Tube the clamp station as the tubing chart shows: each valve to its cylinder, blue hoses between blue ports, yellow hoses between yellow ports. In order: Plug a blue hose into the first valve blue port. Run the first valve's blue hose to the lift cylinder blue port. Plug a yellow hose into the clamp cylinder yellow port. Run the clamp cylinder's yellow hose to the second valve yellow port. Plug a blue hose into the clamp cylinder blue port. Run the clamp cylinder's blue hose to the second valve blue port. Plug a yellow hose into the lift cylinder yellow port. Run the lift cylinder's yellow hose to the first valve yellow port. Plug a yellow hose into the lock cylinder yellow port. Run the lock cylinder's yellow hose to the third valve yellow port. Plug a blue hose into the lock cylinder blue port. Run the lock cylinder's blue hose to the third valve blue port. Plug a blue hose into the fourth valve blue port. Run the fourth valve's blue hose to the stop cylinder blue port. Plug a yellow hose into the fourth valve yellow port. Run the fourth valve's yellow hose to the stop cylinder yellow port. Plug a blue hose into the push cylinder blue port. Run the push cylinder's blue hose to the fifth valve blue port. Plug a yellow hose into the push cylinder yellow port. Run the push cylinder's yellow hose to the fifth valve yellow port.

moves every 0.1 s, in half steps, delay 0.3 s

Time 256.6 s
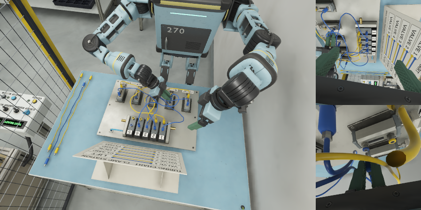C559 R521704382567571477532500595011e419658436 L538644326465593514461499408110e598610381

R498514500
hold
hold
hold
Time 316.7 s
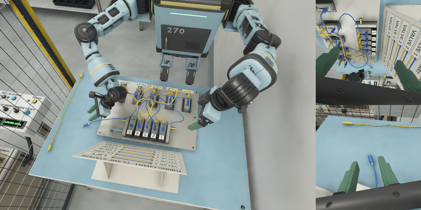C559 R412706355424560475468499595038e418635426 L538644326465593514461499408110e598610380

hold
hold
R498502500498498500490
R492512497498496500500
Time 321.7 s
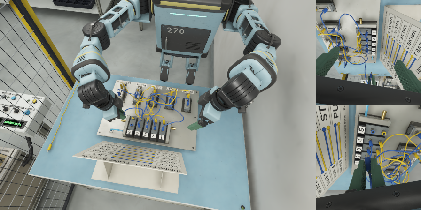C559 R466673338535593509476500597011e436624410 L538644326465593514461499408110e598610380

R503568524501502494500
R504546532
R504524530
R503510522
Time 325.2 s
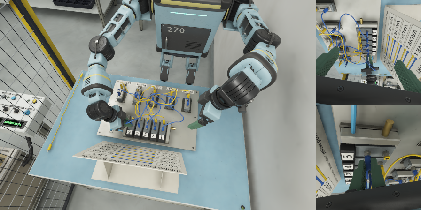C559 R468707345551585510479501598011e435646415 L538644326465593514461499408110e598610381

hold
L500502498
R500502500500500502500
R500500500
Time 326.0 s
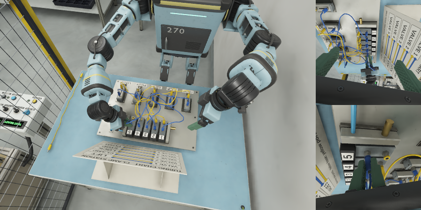C559 R468707345550586511479500598011e434646415 L538644326465593514461499408110e598610380

hold
hold
R500502500
hold
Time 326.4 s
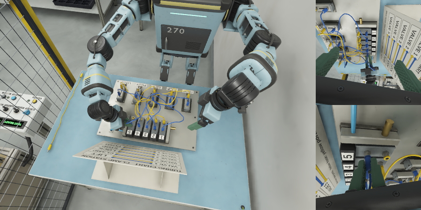C559 R468707345550586510479500598014e434646415 L538644326465593514461499408110e598610380

R496488499
R490470497
R483442496498504502500
R479418497499508506500
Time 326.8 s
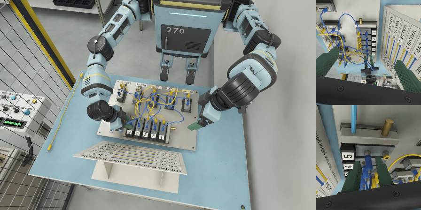C559 R468706345550586511479500598028e434646415 L538644326465593514461499408110e598610380

R479404497498516512500e466444515
R482404498498524518500e464438517
R474410505499528520500
R462424517501530522500
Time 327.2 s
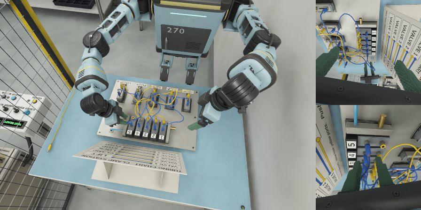C559 R464692345547588508483501599028e430640417 L538644326465593514461499408110e598610380

R443440528501532522500
R428460538503530522500
R419480545505530522500
R417492547505530522500e458480550
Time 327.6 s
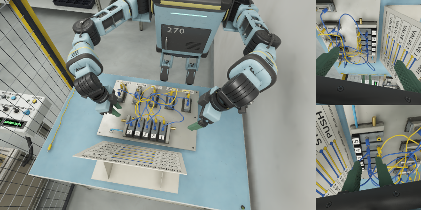C559 R457673347533594498504500600028e422628422 L538645325465593514461499408110e598610380

R415500547505530524500e464482547
R413502548507530523500e470488544
R413502548509530521500e475492540
R413504548511530521500e478494535
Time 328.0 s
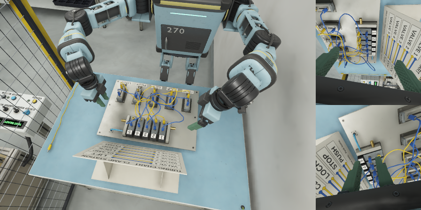C559 R440670357516599495527500596028e412623432 L538645326465593514461499408110e598610380

R415500545511530521500e482494533
R413502548513530521500e484496530
R414502550515530518500e487496524
R416506553515530518500e487500526
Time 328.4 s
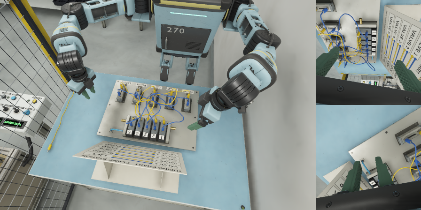C559 R421670367500600500548500588028e406621441 L538645326465593514461499408110e598610381

R423508559515530518500e487500526
R430514566516530518500
R439522575518530516500
R448524581518530516500
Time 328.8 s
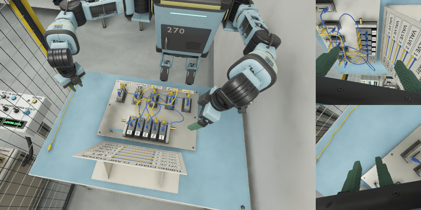C559 R403671378488599511567500574028e403621448 L538644326465593514461499408110e598610381

R459530586520530516500
R467532587520530514500
R469534587520530512500
R469534589521532509500
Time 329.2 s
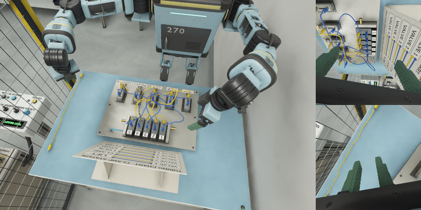C559 R391676395481594528582500557028e400622455 L538645326465593514461499408110e598610381

R471540588521532509500
R473546586521530509500
R474556580523530507500
R475566574523530505500e500514502
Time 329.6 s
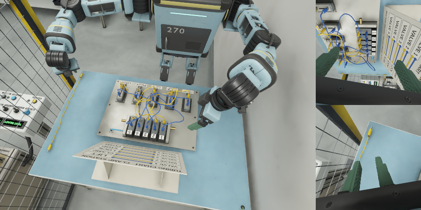C559 R385683414482587546593500537028e398625464 L538645326465593514461499408110e598610381

R478574563521528503500e503516490
R481580553519526504500
R485572540514518502500
R491554527508510501500
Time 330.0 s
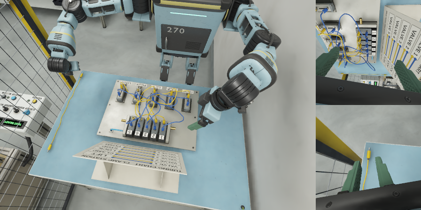C559 R379696430490577563599500515028e397628468 L538644326465593514461499408110e598610381

R496530515
R499512506
hold
R500500500500500500500
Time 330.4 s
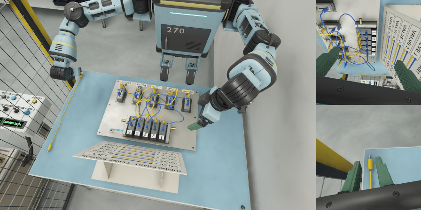C559 R377710438498571571600500503028e398633464 L538645326465593514461499408110e598610381

hold
R499510504
R499526510
R498544516
R496556519
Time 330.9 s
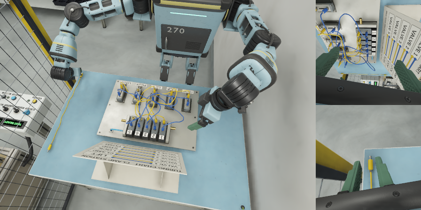C559 R377711439498571571600500503028e399634464 L538645326465593514461499408110e598610381

R496554517
R497542508
R500528502
R500516500
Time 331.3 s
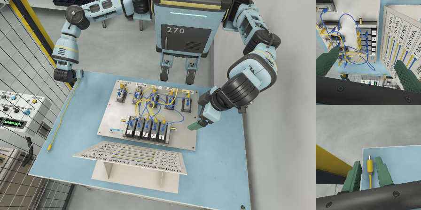C559 R376719442498571571600500503028e399637463 L538645326465593514461499408110e598610381

R500508500
hold
hold
hold
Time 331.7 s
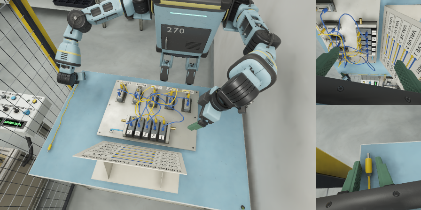C559 R376726443498570571600500503029e400640461 L538645326465593514461499408110e598610381

R500504500498500500472
hold
hold
R496504501500500502500
hold
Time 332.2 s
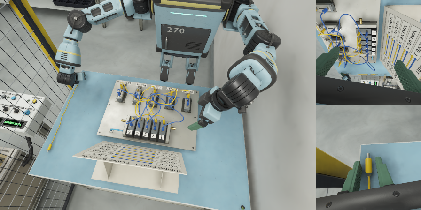C559 R376726443498571571600499503026e400641461 L538645326465593514461499408110e598610381

hold
R496498501
R496488501
R500466498496498501500
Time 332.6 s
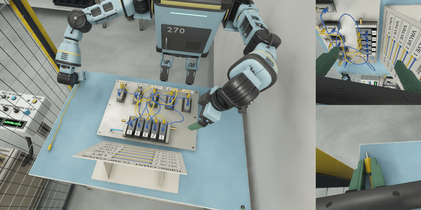C559 R376726443498571571600500503012e400641461 L538645326465593514461499408110e598610381

R505446495492494499500
R513432492486488498500
R518424485479484497500
R525420477475480495500
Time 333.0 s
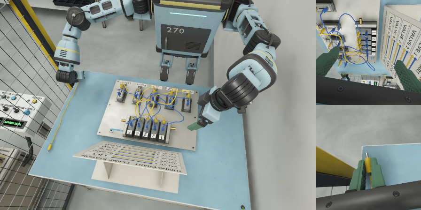C559 R376721442497572569600501504011e399638463 L538645325465593514461499408110e598610381

R531422472473478493500
R536426467471478492500
R540430465471478492500
R547438462472478490500
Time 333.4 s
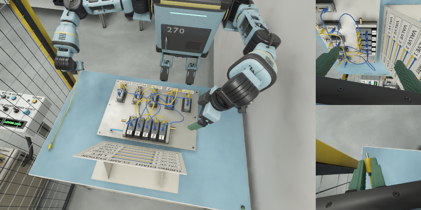C559 R380704438490583555598500518011e396630477 L538644326465593514461499408110e598610381

R556444462472478490500
R564454463472478488500
R570466467474476485500
R575478470474476485500
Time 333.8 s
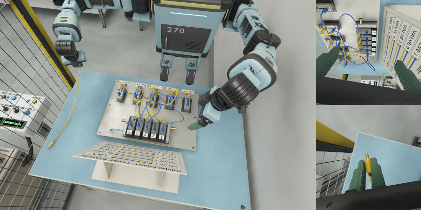C559 R390690431488593534594500534011e396625487 L538645326465593514461499408110e598610381

R579486473474478485500
R580492477476478483500e502504518
R582496477475478481500e500504516
R580498477475478481500e500504514
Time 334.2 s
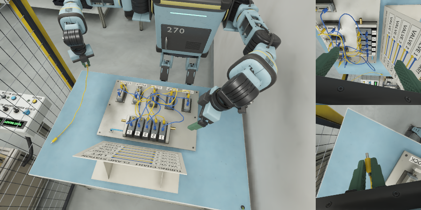C559 R405683424492599513587501550011e396624492 L538645326465593514461499408110e598610381

R580496477475478479500e499500510
R580502479479476479500e499500506
R580500477479476479500e498500502
R578502478479478477500e500502498
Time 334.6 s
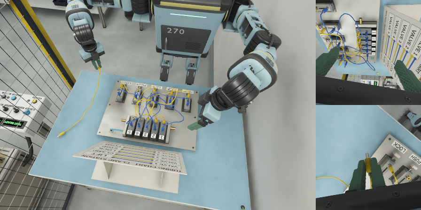C559 R422682419504600494577501564011e397624495 L538644326465593514461499408110e599610380

R578502478481478476500e499502494
R578500478481478476500e500502488
R578500478482476474500
R576502478484476474500
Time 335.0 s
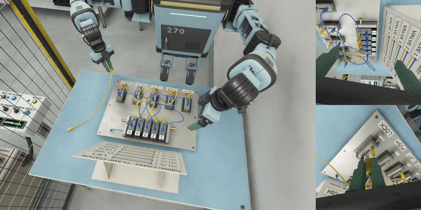C559 R439682414522596481565500576011e397624496 L538645326465593514461500408110e598610380

R576504476484478474500
R574512476484478472500
R570522479486478472500
R560538482489480475500
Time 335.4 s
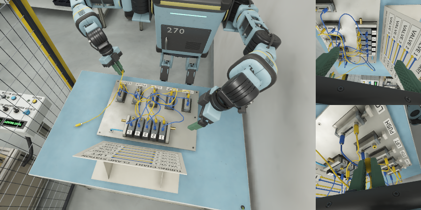C559 R456682409543587475551500586011e396625491 L538645326465593514461499408110e598610380

R547552486491482479500e500510454
R529558492494488487500
R513552494497496492500
R504542501
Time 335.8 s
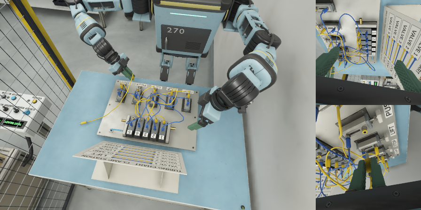C559 R470688405562575476536500593011e396627482 L538645326465593514461499408110e598610380

R500524500500500500500
R500510500
hold
hold
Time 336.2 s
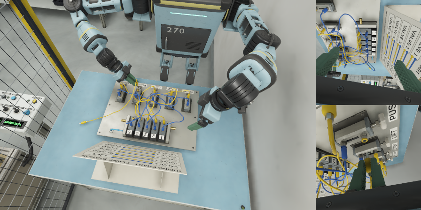C559 R473698404567570477533500594011e396630476 L538645326465593514461499408110e598610381

hold
R500512500
R502526500
R502526500
R500520500
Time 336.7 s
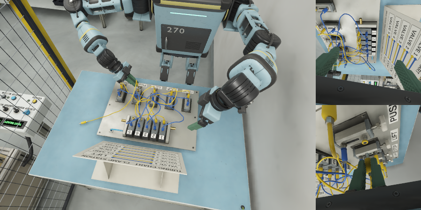C559 R473699404567571477533500594011e396630475 L538645326465593514461499408110e598610381

R500516500
R500514500
R500512500
R500512500
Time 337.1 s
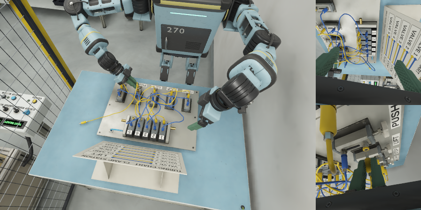C559 R473704404567571477533500594011e397632473 L538645326465593514461499408110e598610381

hold
hold
hold
hold
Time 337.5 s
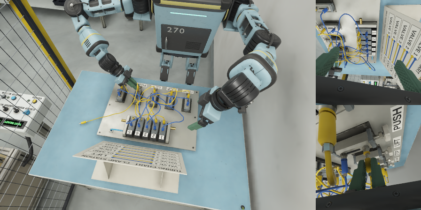C559 R474706403567570477533500594011e397632472 L538644326465593514461499408110e598610381

R498506500
R498512500
R498516500
R498516500500500502500
R498520500
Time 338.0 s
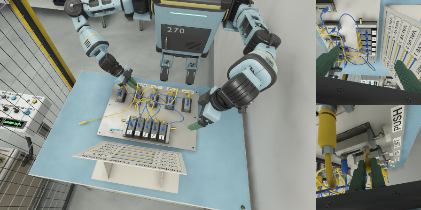C559 R474706403567570477533500594011e397633472 L538645326465593514461499408110e598610381

R498524500
R498528500
R498524500
R498528500
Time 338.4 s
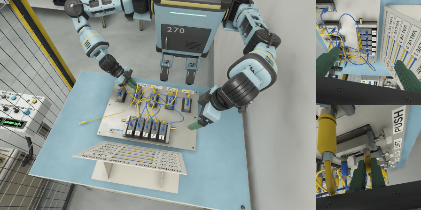C559 R474708403568570476533500594011e397633472 L538644326465593514461499408110e598610381

R500502498500500500500
R498502500502500502500
hold
hold
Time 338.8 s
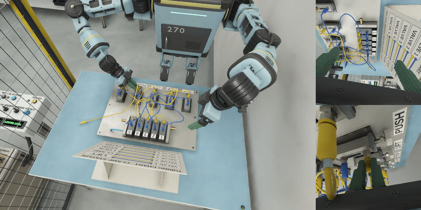C559 R474708403568569476533501595011e397634471 L538645326465593514461499408110e598610381

hold
hold
R498498500501500504500
R498496500
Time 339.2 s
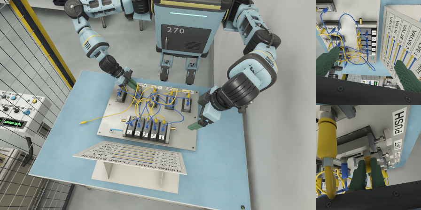C559 R474708403568570477532500595011e397634472 L538644326465593514461499408110e598610381

hold
hold
R500500500
hold
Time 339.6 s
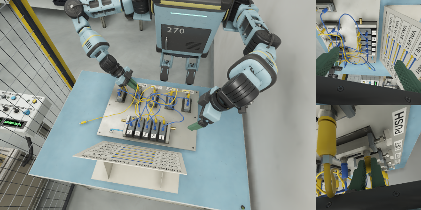C559 R474708403567571477532500595011e397633471 L538645325465593514461499408110e598610381

hold
hold
R500500500500500500517 L500502500
hold
hold
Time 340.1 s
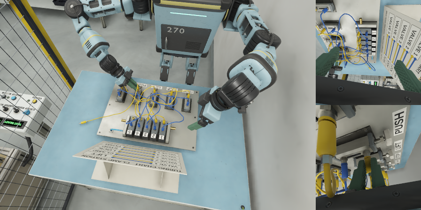C559 R474708403567571477532501595011e397633471 L538644326465593514461499408110e598610381

hold
hold
R492488503
R483468506502500500500
R475446507503498504500
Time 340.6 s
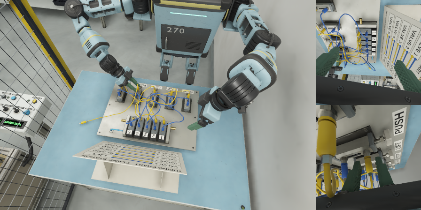C559 R474708403567571477533501595028e397633471 L538645326465593514461499408110e598610381

R473428510503496508500
R479420507506494515500
R486424504509490525500
R487430496508488533500
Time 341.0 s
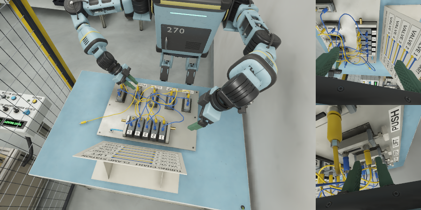C559 R470702405566572478532500595028e396631476 L538645326465593514461499408110e598610381

R484436488509488535500
R475450479509488535500
R466464468509488535500
R458482459509488535500e513480430
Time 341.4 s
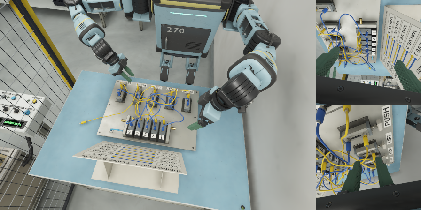C559 R466686406554583485526500597028e396627478 L538645326465593514461499408110e598610381

R454498454507488535500
R453510452505488538500
R453518452505486536500
R453522452503486536500
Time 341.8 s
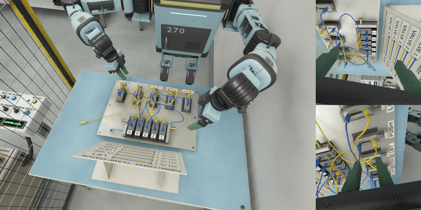C559 R459678400532595495518500598028e397623465 L538645326465593514461499408110e598610380

R454524454503488536509
R454522454501488536500
R454522454501488536500
R454524454499488538500
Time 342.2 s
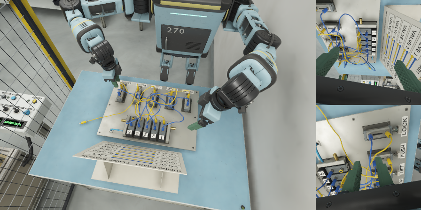C559 R449681389506600500508500600028e401621452 L538645326465593514461499408110e598610380

R452524454499488538500e527496456
R452526454499486536500e525498460
R451524452496486535500e525502462
R450530456497488537500
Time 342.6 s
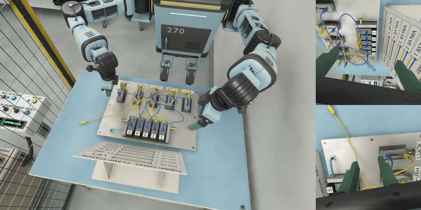C559 R439685379479598500500500600037e406621441 L538645326465593514461499408110e598610380

R450526456495488537500
R448532460495486535500
R447536465493486535500
R445542469493486535500
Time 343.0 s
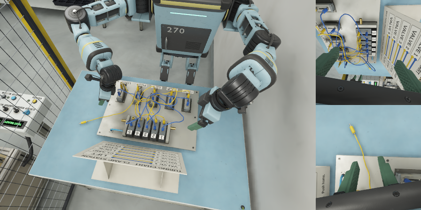C559 R428690369454589496491499600037e412622433 L538645326465593514461499408110e598610381

R448546473493486535500
R447552481492488533500
R448556485492488529500
R454550490493492521500
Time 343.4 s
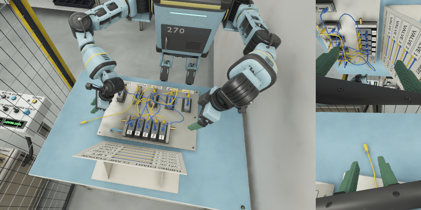C559 R417698361433573488482500598037e416626428 L538645326465593514461499408110e598610381

R465540495496494513500e509522493
R480524499
R494510499
R500502500
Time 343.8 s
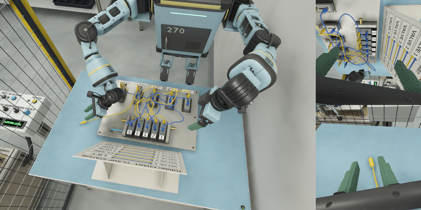C559 R406708358420557479475500597037e419634425 L538645326465593514461499408110e598610381

hold
hold
hold
R492514497500498500491
